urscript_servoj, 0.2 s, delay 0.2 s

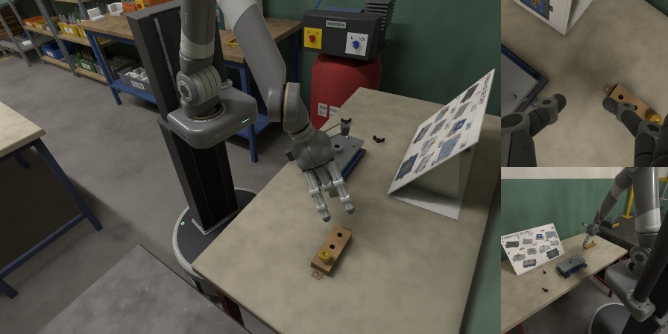R joints -9 15 -12 126 40 34 -9, 563 75 136, 32 31 -90, 73 -68 2, 55, tips 0 -40 176, 30 124 158, 0 38 178, -30 124 157. Torso joints 710. Base. Camera 907 -425 725, -62 43 -66, 64 76 -10
servoj([-0.1552, 0.2554, -0.2023, 2.1985, 0.6959, 0.6009, -0.1597])
rq_move(163)
set_thumb([0.000, -0.040, 0.176])
set_index([0.030, 0.124, 0.158])
set_middle([0.000, 0.038, 0.178])
set_ring([-0.030, 0.124, 0.157])
set_torso([0.710])
set_base([0.000, 0.000, 0.0000])

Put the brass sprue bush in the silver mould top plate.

servoj([-0.0402, 0.3449, -0.2244, 2.1222, 0.8499, 0.5654, -0.2045])
rq_move(162)
set_thumb([0.000, -0.041, 0.176])
set_index([0.030, 0.126, 0.157])
set_base([0.000, 0.000, -0.0002])
